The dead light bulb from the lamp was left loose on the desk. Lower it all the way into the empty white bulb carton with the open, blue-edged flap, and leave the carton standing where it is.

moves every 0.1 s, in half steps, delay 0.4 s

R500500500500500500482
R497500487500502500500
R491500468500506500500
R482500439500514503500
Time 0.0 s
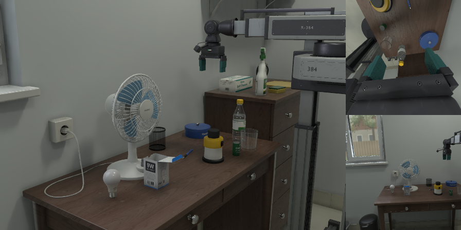C513 R546547675500600500420500560094e568499664

R475500413498520504500
R469500394498522504500
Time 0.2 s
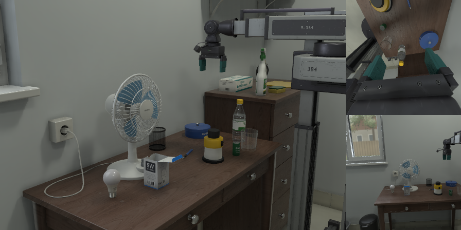C513 R546547675500600500420500560094e568499664

R464500388497524503500
R460500387497526503500
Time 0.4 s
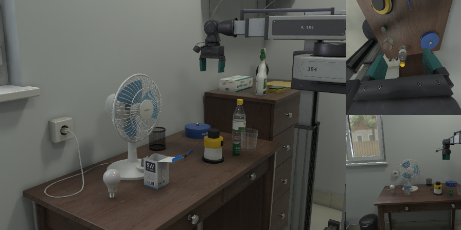C513 R545547671500600500422500562081e568499662

R456500385498526504500
R454500383498526504500
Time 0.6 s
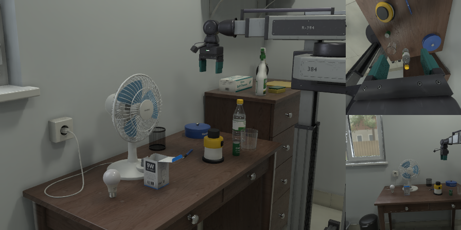C513 R542547662498600500426499568076e566499655

R453500385498526504500
R450500387497526503500
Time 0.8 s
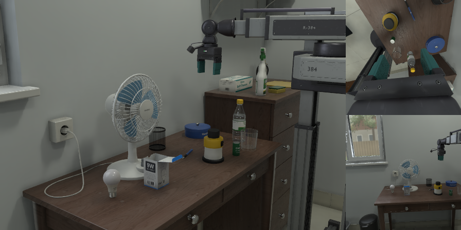C513 R538547652498600500432499573076e564499647

R445500388497524503500
R444500390497524505500
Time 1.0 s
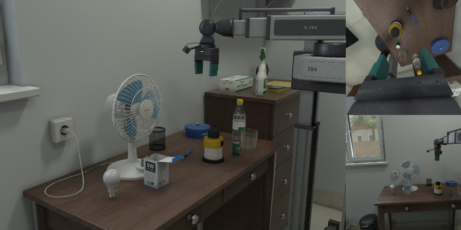C513 R534547641497600500439498579076e561499638

R441500390497526505500
R440500391497526505500
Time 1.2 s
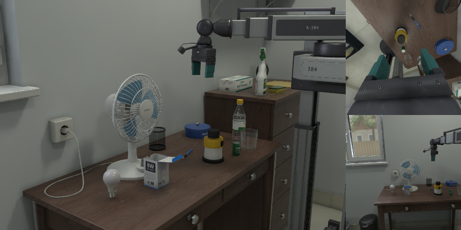C513 R530547630495600500446497584076e558499630

R437500394497526503500
R433500396498526504500
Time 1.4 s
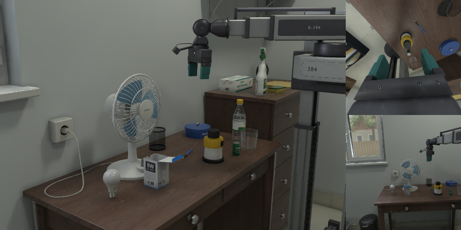C513 R524547619495600500453497588076e553499621

R431500396498526504500
R428500399498526504500
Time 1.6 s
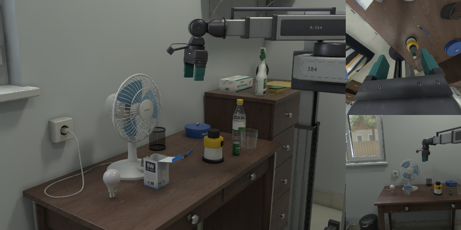C513 R519547609493600500461497592076e549499613

R425500401497526503500
R422500404498526504500
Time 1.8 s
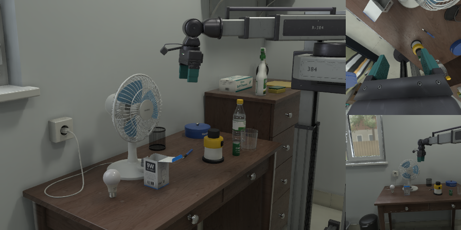C513 R513547599492600500469497595076e543499604

R419500406498526504500
R414500408498526504500
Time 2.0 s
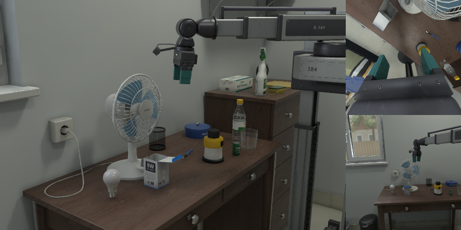C513 R506547589491600501478497597076e537499595

R410500412497526505500
R407500417497526505500
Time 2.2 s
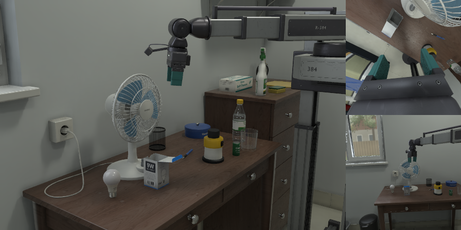C513 R499547579490600502486497599076e530499587

R403500422498524504500
R398500432498524504500
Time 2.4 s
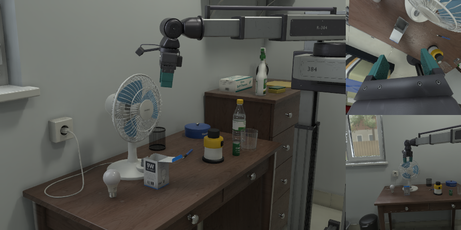C513 R492547570489599502495497600076e523499579

R392500437498526504500
R396500447498524504500
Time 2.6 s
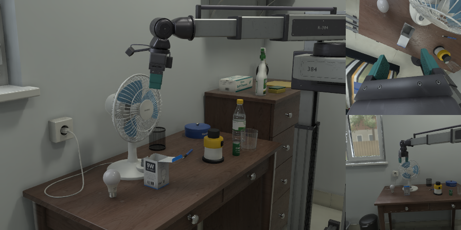C513 R483547562488599503504498600076e515499571

R406500459498522504500
R422500475498516504500
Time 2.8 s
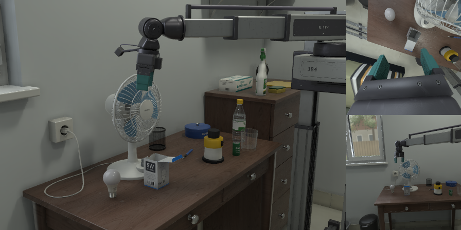C513 R474547555487599503512498599076e506499564

R440500486500512503500
R462500493498508501500
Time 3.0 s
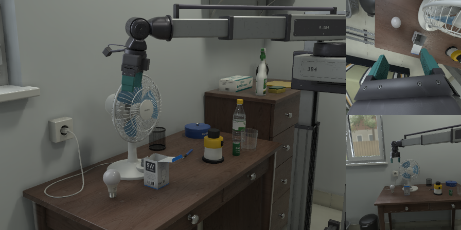C513 R463547549486599504521499598076e496499557

R483498499
hold
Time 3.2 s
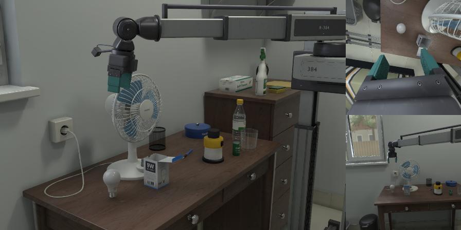C513 R455547545486599505527499596076e487499553

hold
hold
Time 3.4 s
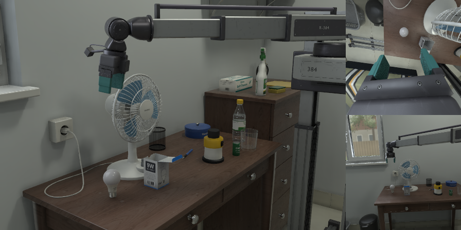C513 R449547544485599505531500595076e481499551

R499502498
R500506500
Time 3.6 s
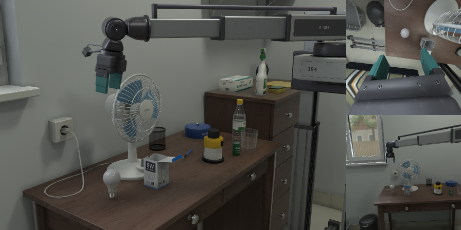C513 R448547544485599505532500595076e479499551

R500514500e500514497
R500524500e502524499
R500536500e500536497
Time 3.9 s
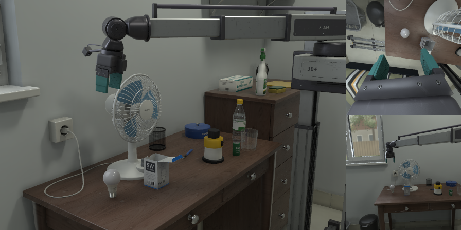C513 R448547544485599505532500595076e479499551

R500546500e500544497
R500554500e499550498
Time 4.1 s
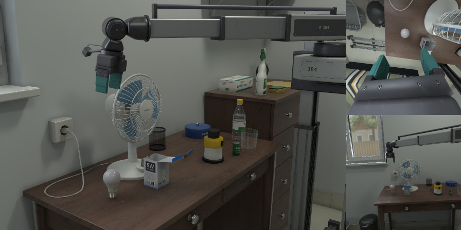C513 R448547544485599505532500595076e479499551

R500562500e497550500
R500564500e497550500
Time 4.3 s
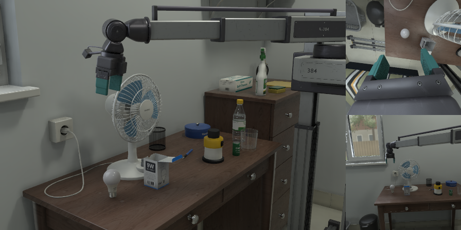C513 R448549544485599505532500595076e479501551

R500564500e499550498
R500562500501500502500e499550498
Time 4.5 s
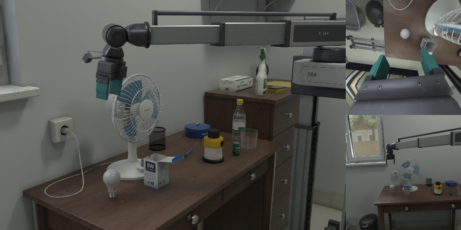C513 R448553544485599505532500595076e479505551

R500562500e500550497
R500564500e499550498
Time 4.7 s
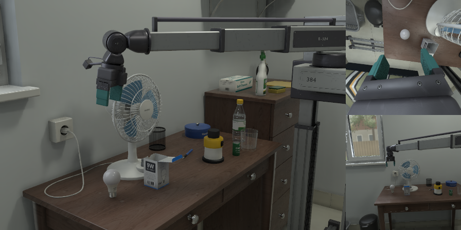C513 R448558544485599505532500595076e479510551

R500564500e500550500
R500564500e500550500
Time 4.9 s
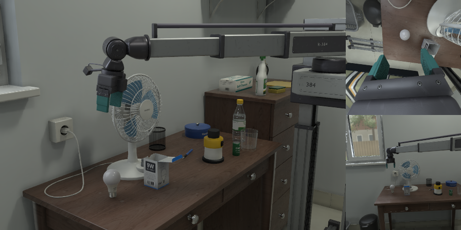C513 R448563544486599504532500595076e479515551

R500564500e500550500
R500564500e500550500
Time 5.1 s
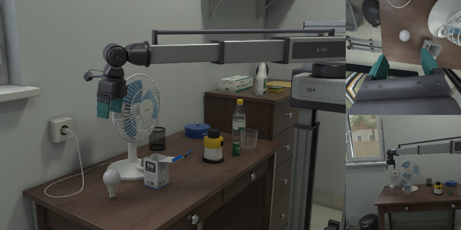C513 R448568544486599505532500595076e479520551

R500564500e500550500
R500562500e500550500
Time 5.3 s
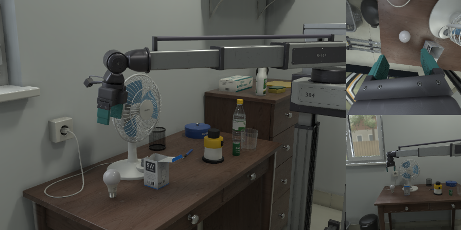C513 R448573544486599505532500595076e479525551

R500564500e500550500
R500562500e500550500
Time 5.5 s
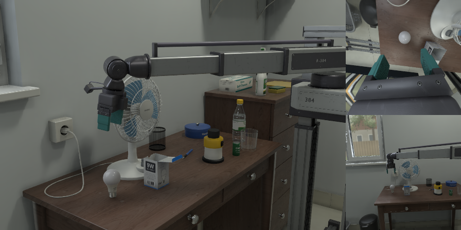C513 R448578544486599505532500595076e479530551

R500562500e500550500
R500564500e500550500
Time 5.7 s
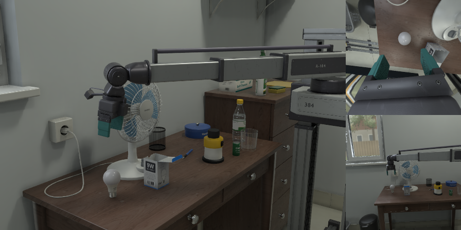C513 R448583544486599505532500595076e479535551

R500562500e500550500
R500562500e500550500
